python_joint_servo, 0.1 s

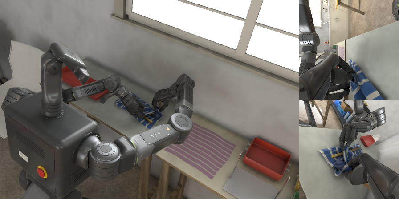R joints 91 20 -77 49 114 -86 -91, 609 -96 817, 9 5 -99, -43 90 0, 3, tips 19 43 123, 28 63 127, 7 60 127, -10 43 56, -22 42 51. L joints 58 22 -48 101 76 -66 -83, 514 -45 816, 56 -38 -74, 55 83 0, 0, tips 14 -40 125, 25 -49 125, 7 -51 128, -10 -43 56, -22 -41 51. Torso joints 179. Base. Camera -319 -608 1757, 65 41 -64, 58 -81 7
right.servo_j([1.592, 0.347, -1.351, 0.850, 1.998, -1.493, -1.582])
right.gripper.move(0.003)
right.move_thumb(0.019, 0.043, 0.123)
right.move_index(0.028, 0.063, 0.127)
right.move_middle(0.007, 0.060, 0.127)
right.move_ring(-0.010, 0.043, 0.056)
right.move_little(-0.022, 0.042, 0.051)
left.servo_j([1.016, 0.382, -0.844, 1.754, 1.324, -1.146, -1.444])
left.gripper.move(0.000)
left.move_thumb(0.014, -0.040, 0.125)
left.move_index(0.025, -0.049, 0.125)
left.move_middle(0.007, -0.051, 0.128)
left.move_ring(-0.010, -0.043, 0.056)
left.move_little(-0.022, -0.041, 0.051)
torso.move(0.179)
base.move(0.000, 0.000, 0.000)

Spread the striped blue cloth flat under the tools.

right.servo_j([1.595, 0.343, -1.349, 0.833, 1.999, -1.501, -1.594])
right.gripper.move(0.000)
right.move_thumb(0.020, 0.076, 0.102)
right.move_index(0.019, 0.035, 0.116)
right.move_middle(0.004, 0.036, 0.114)
left.servo_j([1.013, 0.385, -0.845, 1.763, 1.324, -1.150, -1.433])
left.move_thumb(0.021, -0.083, 0.099)
left.move_index(0.016, -0.028, 0.115)
left.move_middle(0.003, -0.027, 0.111)
left.move_ring(-0.010, -0.042, 0.056)
left.move_little(-0.021, -0.041, 0.052)
